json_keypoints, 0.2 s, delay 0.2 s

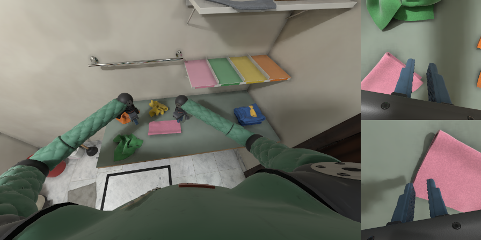R 672 -88 826, -1 6 -100, -57 82 5, 20. L 672 235 878, -6 -1 -100, 90 43 -6, 20. Base. Head -9 54. Camera 135 -9 1603, 57 -9 -82, -15 -99 0
{"right": {"points": [673.0, -95.1, 945.3, 683.7, -103.8, 824.5, 661.1, -71.3, 826.6]}, "left": {"points": [679.8, 236.0, 997.4, 690.2, 243.9, 876.4, 653.9, 226.6, 878.8]}, "base": [0.0, 0.0, 0.000], "head": [-0.151, 0.949]}

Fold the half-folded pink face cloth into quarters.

{"right": {"points": [664.6, -94.5, 941.6, 670.7, -104.8, 820.5, 657.1, -67.6, 823.2]}, "left": {"points": [655.8, 269.0, 1006.4, 667.9, 278.8, 885.7, 634.2, 256.8, 887.2]}, "base": [0.0, -0.1, 0.000], "head": [-0.152, 0.947]}
